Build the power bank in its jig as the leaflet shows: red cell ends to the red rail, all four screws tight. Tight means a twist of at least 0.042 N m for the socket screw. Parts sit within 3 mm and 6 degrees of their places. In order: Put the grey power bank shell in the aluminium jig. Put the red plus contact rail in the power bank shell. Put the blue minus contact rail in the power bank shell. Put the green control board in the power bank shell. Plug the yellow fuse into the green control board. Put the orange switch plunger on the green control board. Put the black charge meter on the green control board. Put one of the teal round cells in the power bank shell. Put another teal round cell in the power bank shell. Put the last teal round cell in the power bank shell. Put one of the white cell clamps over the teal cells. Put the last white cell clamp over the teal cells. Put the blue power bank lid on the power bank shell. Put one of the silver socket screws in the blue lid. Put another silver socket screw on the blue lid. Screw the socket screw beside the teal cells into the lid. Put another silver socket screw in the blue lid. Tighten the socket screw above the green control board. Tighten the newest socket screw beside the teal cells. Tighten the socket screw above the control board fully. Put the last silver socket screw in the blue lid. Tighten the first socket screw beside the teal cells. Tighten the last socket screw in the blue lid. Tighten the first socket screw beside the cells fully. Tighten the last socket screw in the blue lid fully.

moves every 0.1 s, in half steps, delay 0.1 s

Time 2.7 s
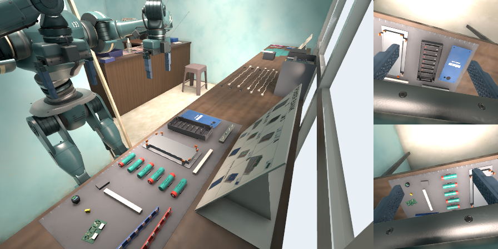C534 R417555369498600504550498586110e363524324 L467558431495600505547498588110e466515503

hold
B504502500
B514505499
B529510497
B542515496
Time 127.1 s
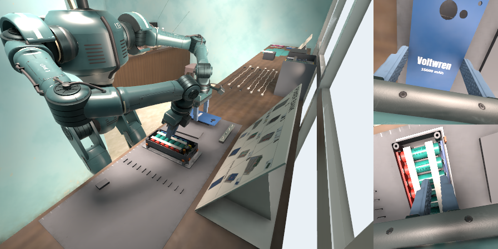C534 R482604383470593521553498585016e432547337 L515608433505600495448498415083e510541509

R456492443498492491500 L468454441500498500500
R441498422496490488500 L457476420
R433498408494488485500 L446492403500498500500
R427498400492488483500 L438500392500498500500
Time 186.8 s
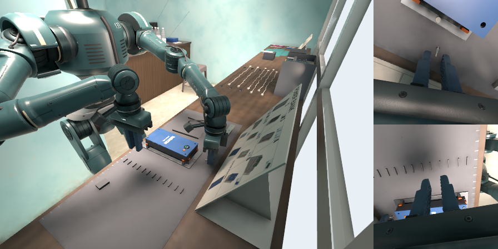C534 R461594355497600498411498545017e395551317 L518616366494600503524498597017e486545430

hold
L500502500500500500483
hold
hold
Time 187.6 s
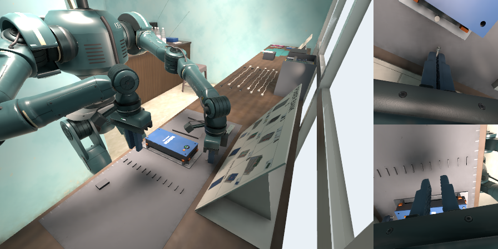C534 R461594355497600498411498545017e395551317 L518616366494600504523498597002e486545430

L498466497
L496434501497494502500
L488412507494486505500
L474402515487472510500
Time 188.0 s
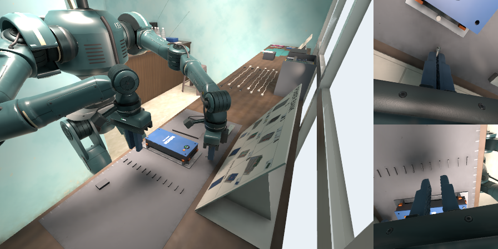C534 R461594354497600498411498545017e395551317 L517607366493600502521500598002e494538436

R500498500 L456404518482456516500
R501486502 L441418525477442525500
R505466504503500498500 L430436530474430535500
R523438520522502489500 L427466536474426542500e545508609
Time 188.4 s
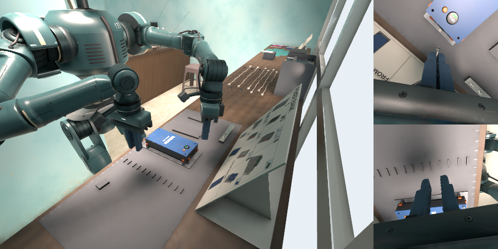C534 R461592355497600498411498545017e395550317 L507588370483597483486514598002e507532456

R545416539540506477500 L428486537475426547500
R569418561563510464500 L428496537480430550500
R585432576579512458500 L428496534484434555500
R572456561569510465500 L437498530486444551500
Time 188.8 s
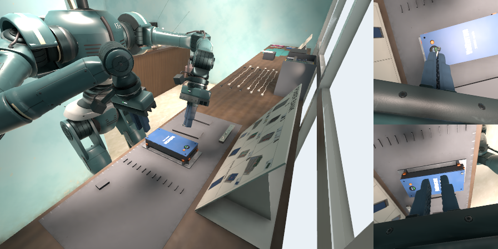C534 R472575365516594531413499549017e395552317 L492584376469584455435515574002e513537477

R545480539545506476500 L451498525490456543500
R520496517522502489500 L469498516495472529500
R508502507 L483498508498486517500
R505508506502500499500
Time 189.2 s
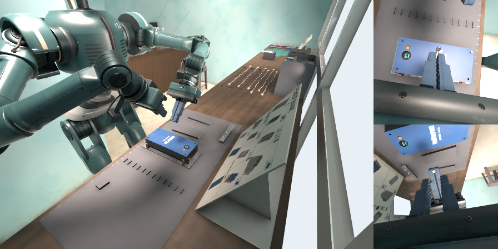C534 R480570372530578555414497551017e393557319 L484583380462571441415499552002e513542487

R506518515
R509522518
R509522518
R510522517
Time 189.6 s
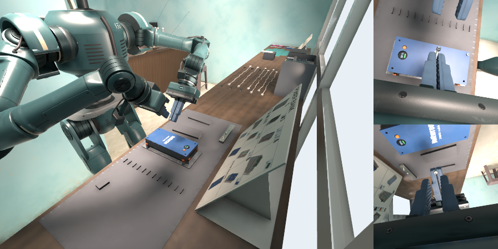C534 R482574375531578555414497551017e395559320 L484583380462570440414497551002e513542487

R508522517
R506514511
hold
hold
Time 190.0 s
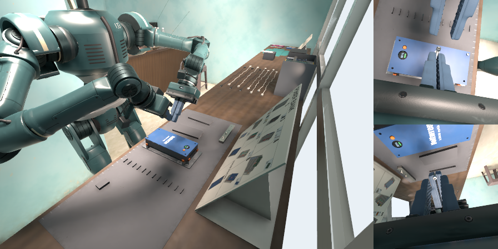C534 R483577378530578555414497551017e396560321 L484583380462570440414497551002e513542487

hold
R505508506
R511514512
R511518514
R507518512
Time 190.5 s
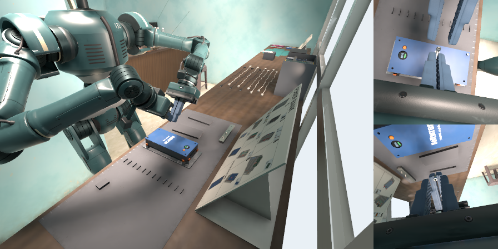C534 R485579379530578555414497551017e398562322 L484583380462570440414497551002e513542487

R504514509
R505508506
hold
hold
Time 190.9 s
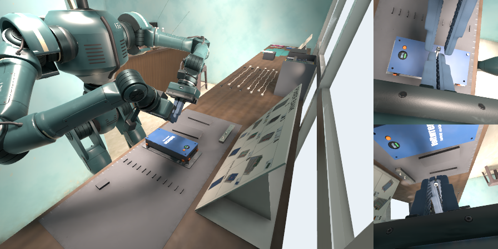C534 R486582381530578555414497551017e398563323 L484583380462570440414497551002e513542487

R500500500500500500483
hold
hold
hold
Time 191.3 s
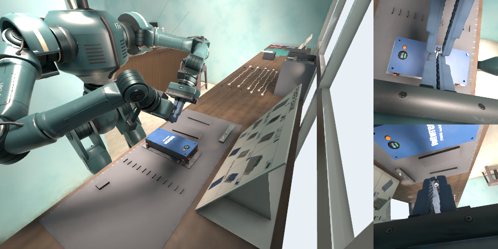C534 R486582381530578555414497551006e399563323 L484583380462570440414497551002e513542487

hold
hold
R500500500500500500504
hold
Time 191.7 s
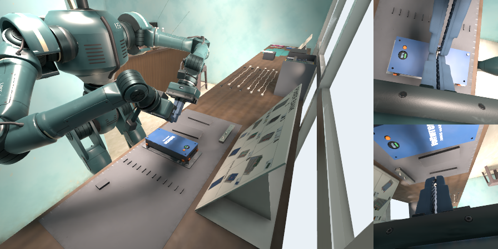C534 R486582381530578555414497551009e399563323 L484583380462570440414497551002e513542487

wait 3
R499498498
R499498498500500500491
hold
hold
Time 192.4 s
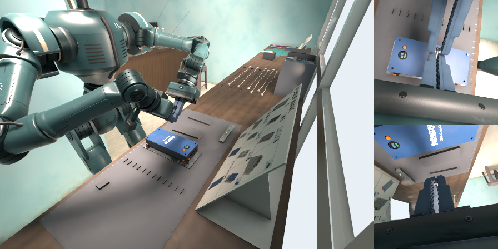C534 R486582381530578555414497551006e398562322 L484583380462570440414497551002e513542487

hold
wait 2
L498500501500500500515
L498500501500500500509
hold
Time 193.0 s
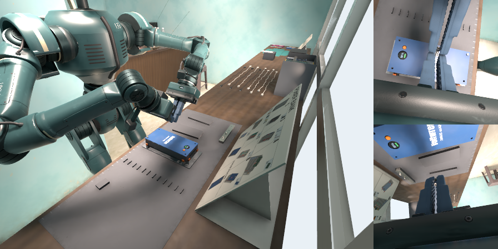C534 R486582381530578555414497551006e398562322 L483583381462570440414497551011e513542487

hold
L504494505
L509480516
L514466525
L516462528
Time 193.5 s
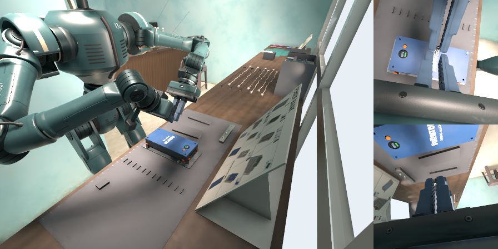C534 R486582381530578555414497551006e398562322 L485580383462570440414497551011e513540490

R498494497 L520472523504496502500
R494486489 L522488516511488504500
R493484488499498498500 L537500512522476509500
R497492492496494495500 L560506517535460513500
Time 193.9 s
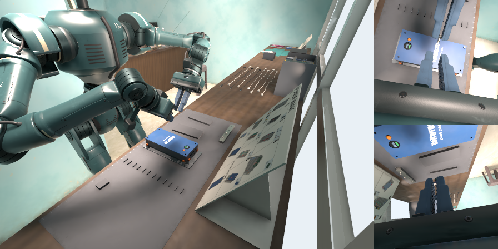C534 R485580380530578555414497551006e398561322 L489576387464573442412493546011e513537493

R502500496493486490500 L587508525549440515506e505456476
R502504496488478487500 L607510532558422516500e504448469
R504506495480466480500 L622522535562408513500
R505508494475456474500 L625544538560402507500
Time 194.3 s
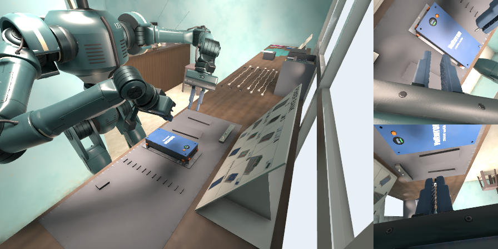C534 R485580379530579554409507540006e399561322 L509578391479588457404474495017e514528487

R507510492470446467500 L618566536554404499500
R508510491465434464500 L609582531545410493500
R510510490460422457500 L588588523536426491500
R510512487455410454500 L563590517526446491500
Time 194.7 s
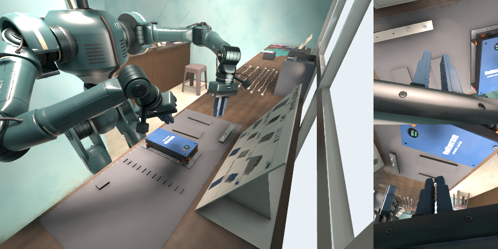C534 R485582378528584547406535494006e402559322 L534593398498599485431488429017e513529474

R509512488459412456500 L538574511516468491500
R508508491467428467500 L516546505506486495500
R507508492473440475500 L504526502
R508508494475444477500 L498520501
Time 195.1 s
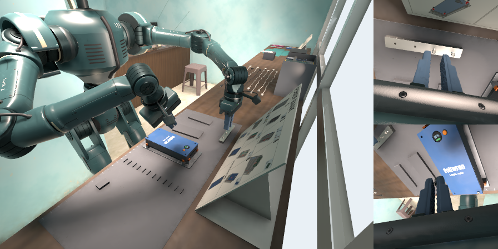C534 R486585375527588540439547436006e406557323 L542605400504600495447498415017e512534469

R508510494477444477500 L501514502
R506510495479442479500
R505508494477442480500 L500502500
R507508492477442480500
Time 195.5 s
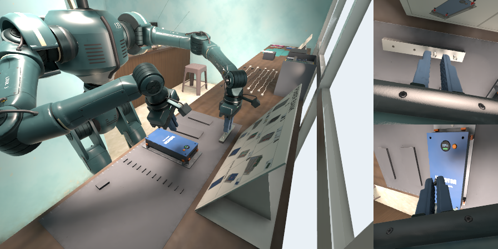C534 R487587374525590536479541411006e409555323 L542608400505600495446498416017e512535469

R505508494480442480500
R505510494480442483500
R505510494480442483500
R506510495480442483500
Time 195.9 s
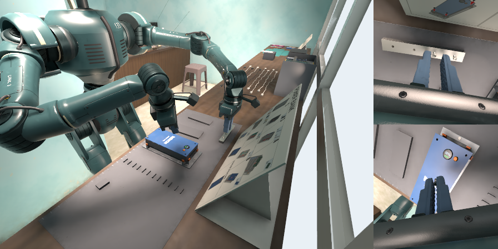C534 R488589371523592532523527406006e411554324 L542608400505600495446498416017e512535469

R505510494481440485500
R507510492481438485500
R507512492482438486500
R506510495482440486500
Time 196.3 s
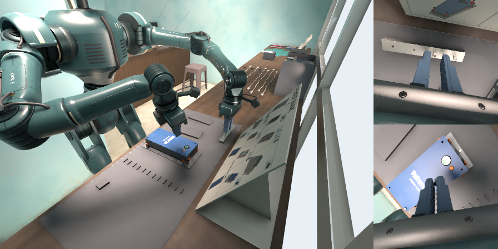C534 R489592369521594529563510423006e414552325 L542608400505600495446498416017e512535469

R507508492483440488500
R505508494483438488500
R506510495484438489500
R508510494483438490500
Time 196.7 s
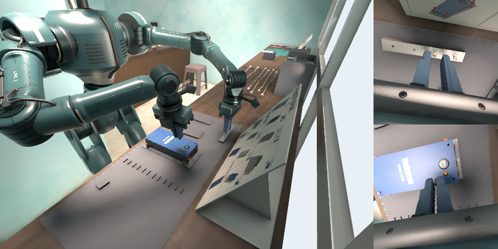C534 R491594367517595525591495458006e416551326 L542608400505600495446498416017e512535469

R507508492484438492500
R505506494487438492500
R505506494487438492500
R507508492485436494500
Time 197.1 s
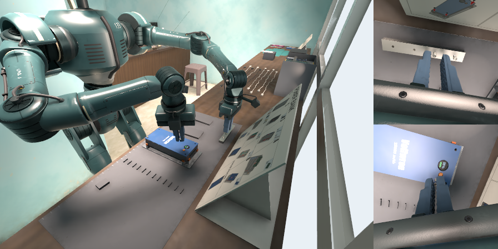C534 R493596365512597522599487502006e419549327 L542608400505600495446498416017e512535469

R507510490482424493500
R509510488482404493500
R510508487481394495500
R510510490483396498500
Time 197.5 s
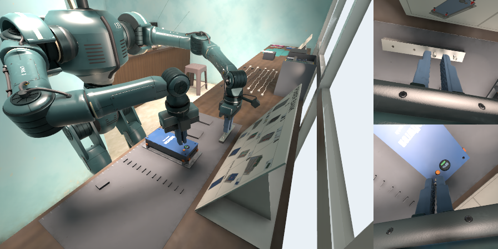C534 R495597362506599515579487560006e423546329 L542608400505600495446498416017e512535469

R508508491486408501500
R506508491488422501500
R505506494491436502500
R505504494493448500500
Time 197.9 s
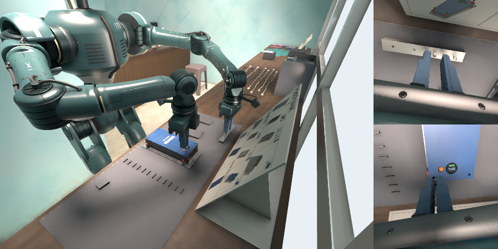C534 R498599361499600506528494596006e427543331 L542608400505600495446498416017e512535469

R505504496494462502500
R502502499497476502500
R500500500498488501500
hold
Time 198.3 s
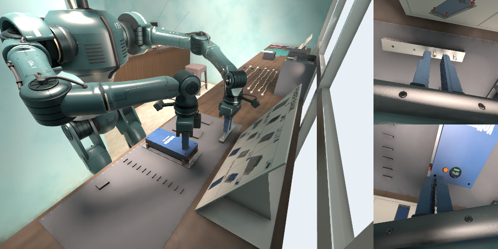C534 R499599361496600502503498600006e428543332 L542608400505600495446498416017e512535469

hold
R502502499
R500506497
R500510497
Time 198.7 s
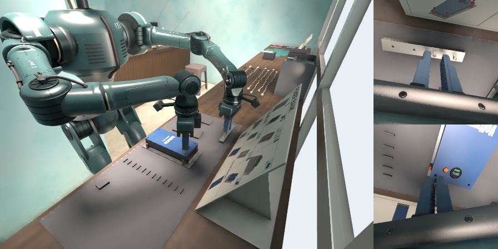C534 R499600360496600502503498600006e428543332 L542608400505600495446498416017e512535469

R499510498
R500510500
R500508500
R500508500
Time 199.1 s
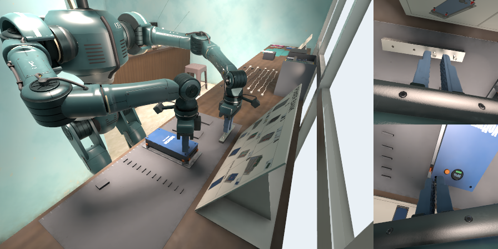C534 R499602360496600502503498600006e428544332 L542608400505600495446498416017e512535469

R500508500
R500508500
R501508502
R501506502
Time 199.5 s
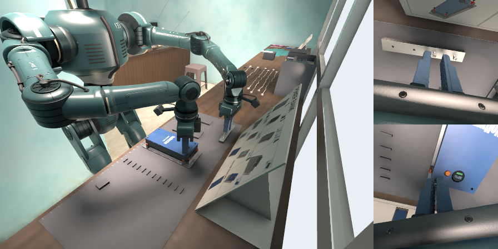C534 R499604360496600502503498600006e428544332 L542608400505600495446498416017e512535469

R500506500
R500506500
R500506500
R500506500
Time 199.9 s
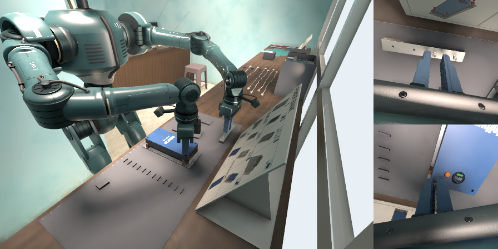C534 R499605360496600502503498600006e428545332 L542608400505600495446498416017e512535469

R500508500500498500500
R500508500
hold
R500500500
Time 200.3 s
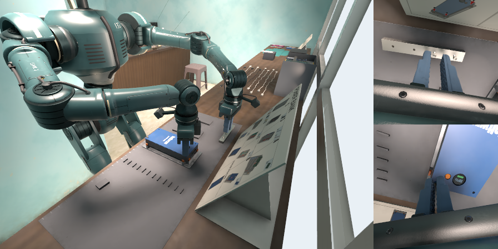C534 R499606360497600502502498600006e428545333 L542608400505600495446498416017e512535469

hold
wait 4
R500502500 L500506503
R500504500500506500500 L499512506
R500504500500530500500 L501516504
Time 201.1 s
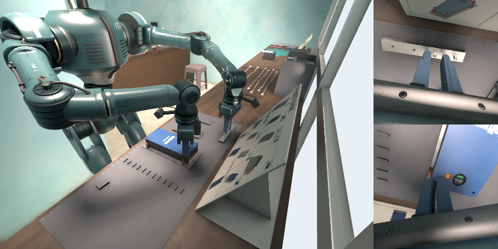C534 R499606360497600502503498600006e428545333 L542609401505600495446498416017e512535470

R500504500500558500500 L500516500
R500504500500588500500 L499512498
R500504500500608500500 L500508500500500500483
R500504500500616500500
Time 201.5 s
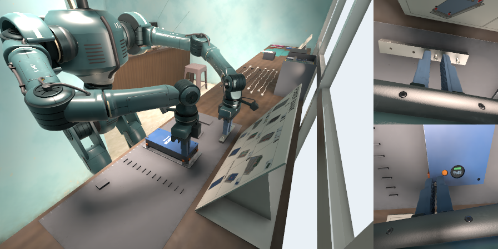C534 R498606360498600504557498582006e428547333 L542611401505600495446498416013e511536469

R500504500500618500500
R500504500500618500500
R500504500500618500500
R500504500500620500500
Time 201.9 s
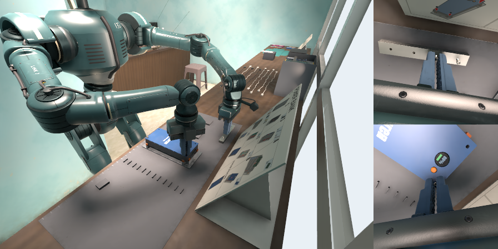C534 R497606359502600504599498512006e428549333 L542612401505600495446498416005e511537469

R499504498500618500500
R499504498500618500500e496522505
R499504498500620500500
R499504498500618500500
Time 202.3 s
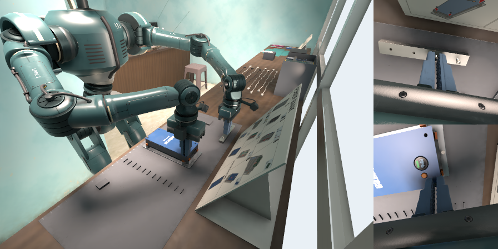C534 R496606360504600501575498433006e427552334 L542612401505600495446498416005e511537469

R499504498500618500500
R499504498500618500500
R499504498500620500500
R499504498500618503500
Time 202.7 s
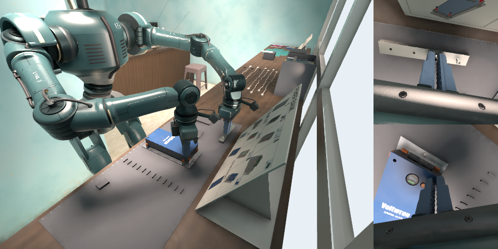C534 R496606362504600498500498400006e427555335 L542611401505600495446498416005e511537469

R499504498501618502500e500524513
R499504498500618500500
R497504500500618500500
R497502500498620501500
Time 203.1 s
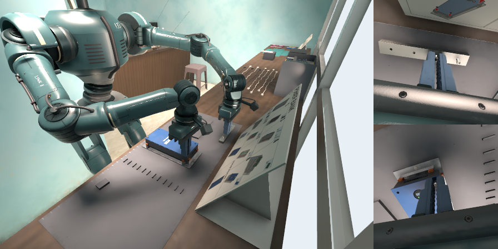C534 R497606363501600496425499434006e426560338 L542611401505600495446498416005e511537469

R498502501500618503500
R498502501501618502500
R498502501500618500500
R498502501500616500500e499512508
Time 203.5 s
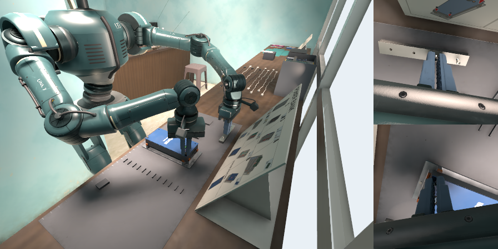C534 R498606363498600497401498514006e426564340 L542612401505600495446498416005e511537469

R498502501500612500500
R498502501500598500500
R498502501500580500500
R498502501501546502500
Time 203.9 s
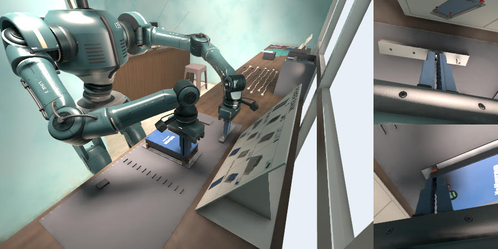C534 R499606362496600499434498575006e426566342 L542612401505600495446498416005e511536469

hold
hold
R500502500500500500500
R500502500500500500514
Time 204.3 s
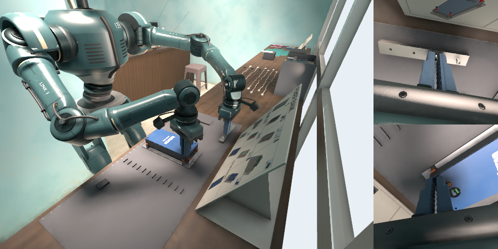C534 R499606362496600499440498580006e426566343 L542612401505600495446498416005e511536469

R500502500500500500506
R500500500
hold
R500498500 L500498500
